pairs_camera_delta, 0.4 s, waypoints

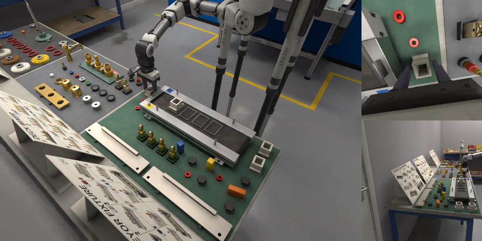R -155 -154 1076, 1 68 73, -78 -45 43, 54. Base. Camera 715, 0 -69 -73

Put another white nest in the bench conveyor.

position x=+0 y=+4 z=+5 rotation rx=+0.0 ry=-0.1 rz=+0.1 | base forward=+0 left=+0 turn_left=+0.0
